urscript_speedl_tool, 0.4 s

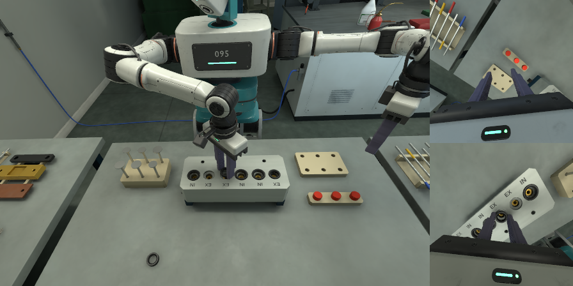R -1 519 395, 0 100 1, -64 -1 76, 35. L 425 437 408, 0 100 0, -69 0 -72, 55. Base. Camera 664, -5 71 71, 100 7 0

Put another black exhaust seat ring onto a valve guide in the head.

speedl(in_tool([0.001, 0.000, 0.010, 0.00, 0.00, 0.00]), a=5) # right
rq_move(254) # right
speedl(in_tool([0.000, 0.000, 0.000, 0.00, 0.00, 0.00]), a=5) # left
rq_move(145) # left
set_base([0.000, 0.000, 0.000])
